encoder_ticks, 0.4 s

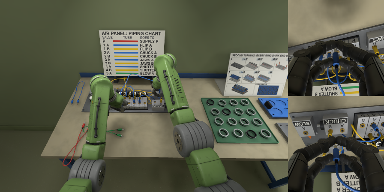R joints -12 26 57 29 34 -115 -38, 691 -91 176, 31 -1 -95, 6 100 0, 0, tips 19 -6 146, 18 6 146, -18 12 147, -18 -12 147. L joints -4 8 39 80 55 -132 -54, 609 131 147, 37 -13 -92, 34 94 0, 0, tips 18 6 146, 18 -6 146, -18 -12 146, -18 13 146. Torso joints 773. Base. Head 0 46. Camera 116 0 741, 70 0 -72, 0 -100 0
1915,2341,2691,2376,2431,741,1621,0,19,-6,146,18,6,146,-18,12,147,-18,-12,147,1999,2137,2495,2959,2672,541,1430,0,18,6,146,18,-6,146,-18,-12,146,-18,13,146,773,0,0,2048,2048,2568

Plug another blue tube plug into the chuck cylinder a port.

1891,2365,2665,2350,2382,770,1746,0,19,-4,145,18,2,143,-18,4,144,-18,-4,144,1999,2138,2495,2959,2672,541,1430,1,18,3,144,18,-2,144,-18,-4,144,-18,5,144,773,0,0,2048,2048,2569
